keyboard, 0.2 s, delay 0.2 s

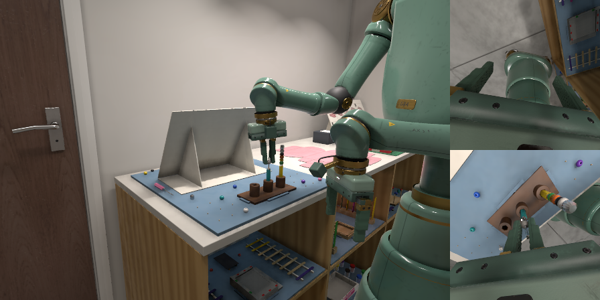R 140 219 806, 10 99 2, 98 -11 17, 14. L 272 294 546, 0 100 0, -10 0 100, 110. Base. Camera 1142, 0 23 97, 100 0 0

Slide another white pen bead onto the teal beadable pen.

R> z12
